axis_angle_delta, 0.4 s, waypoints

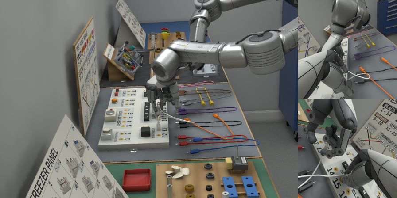R 691 74 55, 5 3 -100, 86 50 5, 0, tips 17 41 134, 17 62 136, 7 48 68, -11 47 60. L 628 165 94, -25 -8 -97, -32 95 1, 12, tips 16 -30 122, 18 -71 124, 7 -47 80, -11 -43 71. Base. Camera 665 1831 734, 3 -94 -34, -100 -2 -5

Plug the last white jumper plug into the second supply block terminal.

right position: -0.1 0.0 -1.3; rotation: 0.17 0.98 -0.13 0.8; thumb: 0.5 3.6 -1.9; index: 0.8 -3.9 -2.2; middle: 0.0 0.0 0.0
left position: 0.0 0.0 0.0; rotation: -0.37 0.88 0.30 0.4; gripper: 1.2; thumb: 0.0 0.0 0.0; index: 0.0 0.0 0.0; middle: -0.1 0.0 0.0; ring: 0.0 0.0 0.0
base: 0.0 0.0 0.0
